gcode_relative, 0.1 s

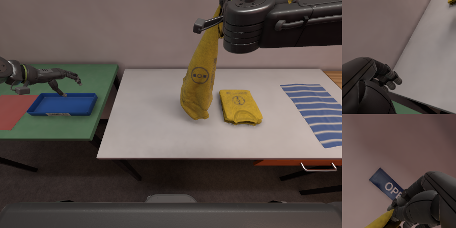R 582 -142 1330, 80 -12 -59, 58 -8 81, 0, tips 13 39 105, 19 46 107, 3 43 105, -11 38 103, -24 39 92. L 529 410 1067, 13 -10 -99, -78 61 -17, 59, tips 13 -4 105, 18 -75 106, 3 -76 105, -10 -76 102, -24 -78 90. Base. Head 0 54. Camera 127 1 1454, 58 0 -81, 0 -100 0

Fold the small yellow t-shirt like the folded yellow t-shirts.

T1 G91 G1 X0.4 Y-5.8 Z0.3 A0.0 B-0.2 C-2.4 S0.0
T2 G91 G1 X-1.4 Y13.0 Z3.3 A-0.4 B-0.3 C0.8 S59.6
